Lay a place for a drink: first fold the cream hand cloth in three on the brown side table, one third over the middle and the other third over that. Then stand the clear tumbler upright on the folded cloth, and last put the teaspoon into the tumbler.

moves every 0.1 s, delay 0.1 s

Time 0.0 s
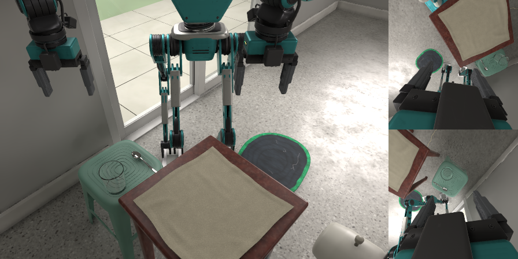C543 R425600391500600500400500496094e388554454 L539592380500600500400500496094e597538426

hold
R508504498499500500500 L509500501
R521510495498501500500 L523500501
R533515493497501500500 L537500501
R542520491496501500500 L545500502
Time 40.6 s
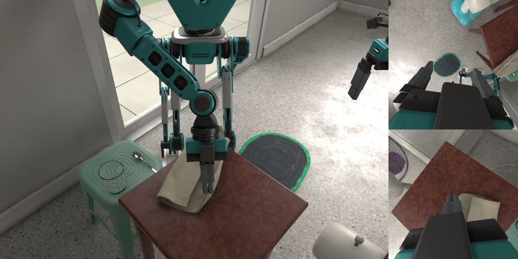C543 R508642347503585447400504500003e455561417 L609597383500600500400500496094e629543454

R457502508511515500500
R459510508512516500500
R463521509511515499500
R468529508510514499500
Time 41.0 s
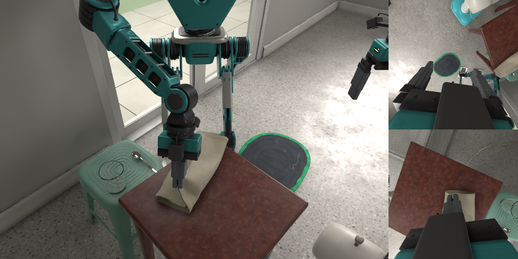C543 R490642351494592462403503523003e445559417 L609597383500600500400500496094e629543454

R476532506508512500500
R484529503506509500500
R491518502504505500500
R497506501
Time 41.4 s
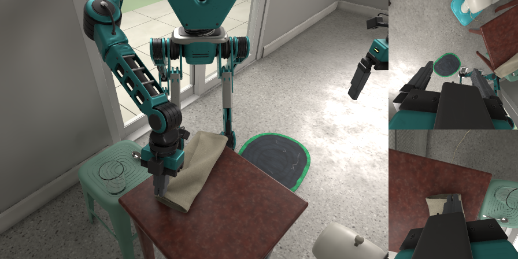C543 R478656354489597477409500541003e447568420 L609597383500600500400500496094e629543454

hold
hold
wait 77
R500500500500500500521
hold
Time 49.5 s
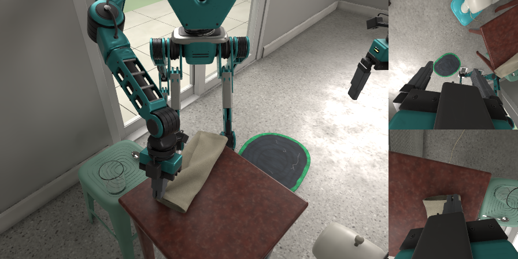C543 R478657354489597477409500542003e447568420 L609597383500600500400500496094e629543454

hold
hold
hold
hold
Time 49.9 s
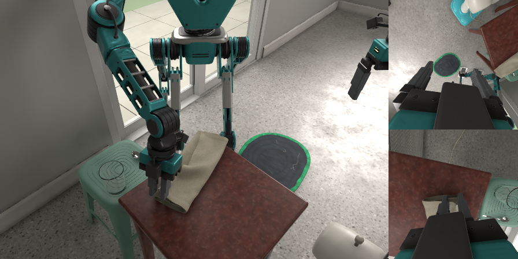C543 R478657354489597477409500542024e447568420 L609597383500600500400500496094e629543454

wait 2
R499486501500500500516
R501474503499499500500
R512475512498495500500
R524485523498490501500
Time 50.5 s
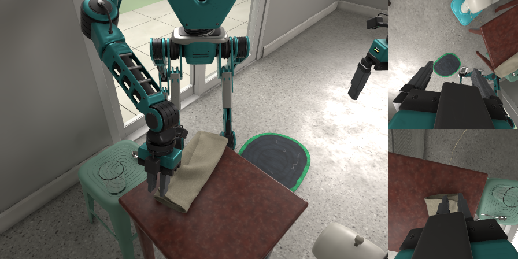C543 R479650355490596475408500540031e441562418 L609597383500600500400500496094e629543454

R532493527498488501500
R536498529497487501500
R536501530497487501500
R534501527497488500500
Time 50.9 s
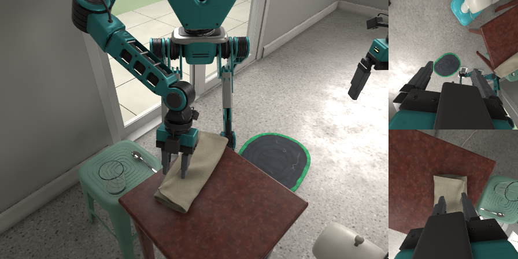C543 R493647367493595470402500522040e442559417 L609597383500600500400500496094e629543454

R525501520498491500500
R517500513499494500500
R508500507
R502500502500499500500
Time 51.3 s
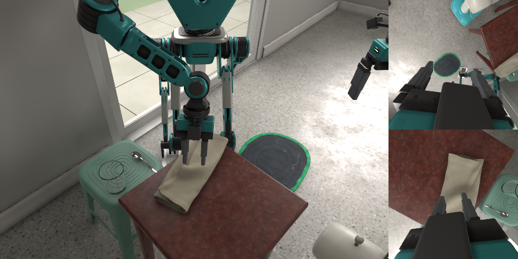C543 R503647375497594466401500510040e445559417 L609597383500600500400500496094e629543454

hold
hold
hold
R502511499
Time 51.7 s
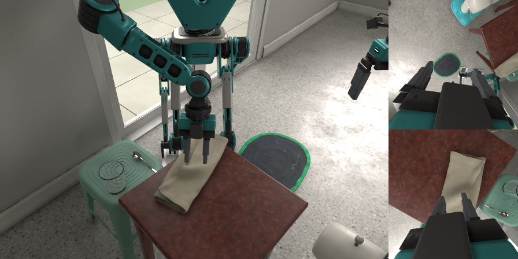C543 R503647375497594466400500510040e445559417 L609597383500600500400500496094e629543454

R504522499
R503521500
R501513499
R501510500
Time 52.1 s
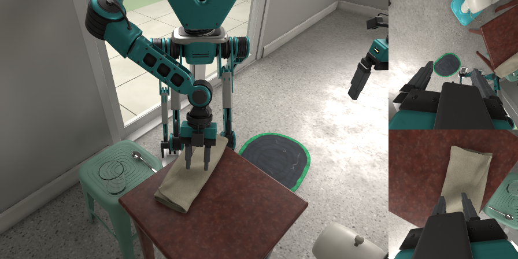C543 R504655375497594466401500510040e448564418 L609597383500600500400500496094e629543454

R501511500
R500511500
R500509500
R500505500
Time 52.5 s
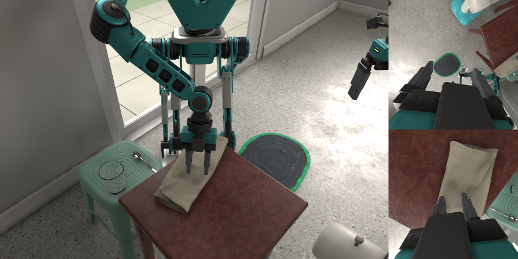C543 R504659375497594466401500510040e450567419 L609597383500600500400500496094e629543454

hold
hold
R500503500
R500505500
hold
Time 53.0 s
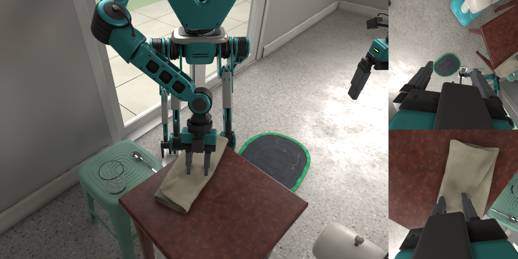C543 R504660375497594466401500510040e451568419 L609597383500600500400500496094e629543454

hold
R502504495
R504504488
R505504484
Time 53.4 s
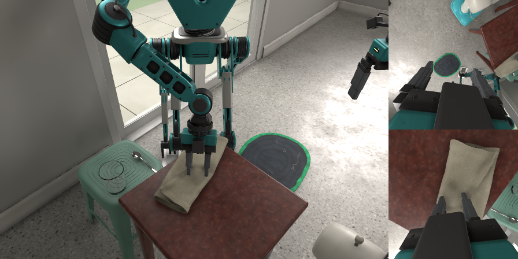C543 R505660373496594466400500510040e453568419 L609597383500600500400500496094e629543454

R505504482
R505504482
R505504482
R506504481
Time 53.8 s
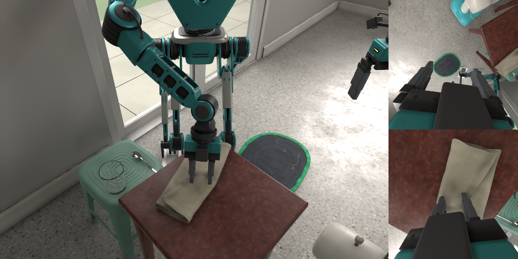C543 R507660366496594467401500510040e459570420 L609597383500600500400500496094e629543454

R506504481
R506504482
R505504484
R503501490
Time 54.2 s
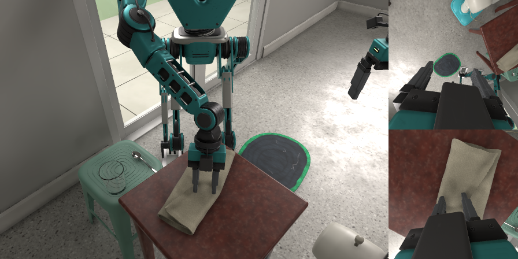C543 R510660358496594467401500510040e469573423 L609597383500600500400500496094e629543454

R501496497
R500483499
R500471499
R500477499
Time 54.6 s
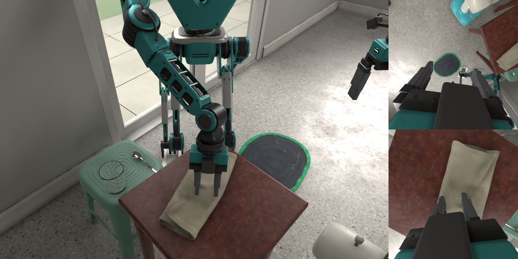C543 R510657356497594467400500510040e467571422 L609597383500600500400500496094e629543454

R500492500
hold
hold
R485501506501507499540
